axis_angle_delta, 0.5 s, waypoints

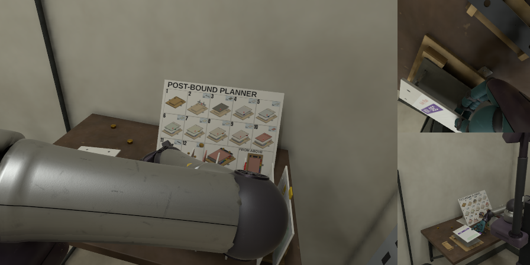R 449 39 90, 8 100 5, -3 6 -100, 0, tips 15 40 124, 24 54 125, 7 54 125, -10 43 56, -22 41 51. Base. Camera -56 -287 592, 84 9 -53, 15 -99 7

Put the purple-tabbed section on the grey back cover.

position: 0.0 0.0 -1.0; rotation: 0.23 0.86 -0.46 0.1; thumb: 0.2 2.3 -1.0; index: -0.2 -1.0 -0.4; middle: -0.1 -0.9 -0.4; ring: 0.0 -0.1 0.0; little: 0.1 -0.1 0.2
base: 0.0 0.0 0.0
